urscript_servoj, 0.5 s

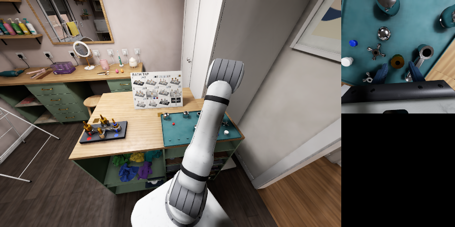R joints 56 35 95 0 50 -153, 382 -468 61, 0 1 -100, 99 13 0, 53. Torso joints 480. Base. Head -31 43. Camera -5 107 657, 63 -38 -68, -51 -86 0
servoj([0.9692, 0.6184, 1.6538, 0.0015, 0.8781, -2.6761])
rq_move(131)
set_torso([0.480])
set_base([0.000, 0.000, 0.0000])
set_head([-0.5389, 0.7447])

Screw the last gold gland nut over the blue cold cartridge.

servoj([0.9724, 0.6397, 1.6535, 0.0002, 0.8598, -2.6793])
set_head([-0.5372, 0.7446])
